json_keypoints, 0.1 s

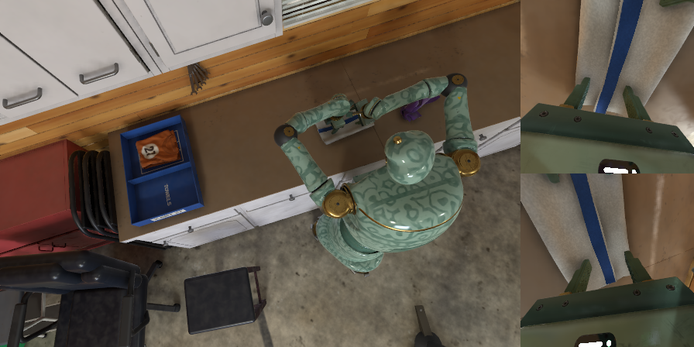R 497 -55 38, 41 5 -91, 91 9 42, 60. L 492 71 23, 7 2 -100, -99 -9 -7, 60. Base. Camera -65 461 1246, 33 1 -94, -28 -95 -11
{"right": {"points": [447.6, -61.2, 146.7, 460.6, -58.3, 20.9, 533.3, -51.0, 54.3]}, "left": {"points": [483.4, 69.1, 142.4, 452.1, 67.6, 19.8, 531.8, 74.9, 25.6]}, "base": [0.0, 0.0, 0.000]}

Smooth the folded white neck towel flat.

{"right": {"points": [445.5, -59.2, 141.6, 460.2, -56.4, 15.9, 532.5, -49.3, 50.2]}, "left": {"points": [485.4, 70.7, 138.7, 452.7, 68.8, 16.5, 532.5, 76.3, 21.4]}, "base": [0.0, -0.1, 0.000]}
